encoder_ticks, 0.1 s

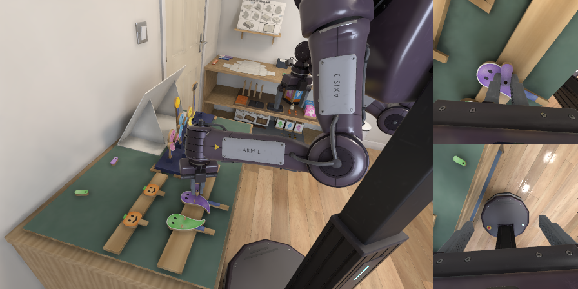R joints 0 0 -32 114 1 -114 31, 375 -36 1039, 0 0 -100, 0 -100 0, 110. L joints -33 -3 43 105 -60 -67 11, 180 394 847, 0 -1 -100, -12 -99 1, 15. Torso joints 922. Base. Camera -296 553 1383, 75 -33 -57, -33 -94 11
2048,2053,1682,3344,2058,755,2405,110,1673,2010,2539,3239,1369,1289,2173,15,922,0,0,2048

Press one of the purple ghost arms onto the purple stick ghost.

2048,2053,1682,3344,2058,755,2405,110,1660,2014,2524,3242,1394,1297,2165,0,922,0,0,2048
